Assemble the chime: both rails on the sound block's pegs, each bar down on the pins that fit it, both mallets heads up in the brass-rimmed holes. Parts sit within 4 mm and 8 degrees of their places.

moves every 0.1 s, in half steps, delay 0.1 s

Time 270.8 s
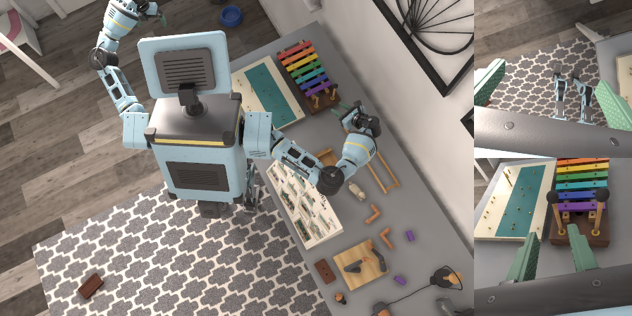C571 R558922439445550567577500564035e540879343 L354879534500600500600500490110e311857479

done
